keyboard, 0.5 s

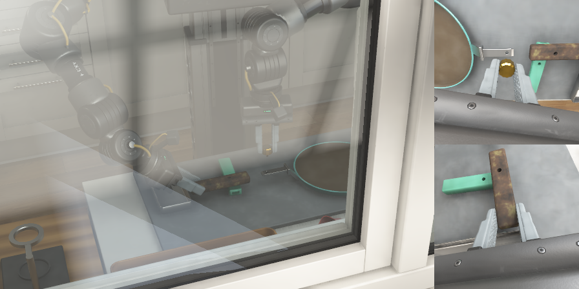R -83 943 1343, 73 64 22, 30 0 -96, 29. L 80 877 1391, 1 100 1, -100 1 -4, 22. Camera 1003, -2 53 85, 100 4 0

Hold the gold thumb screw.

R> a11 f1 s4 x28 L> x9
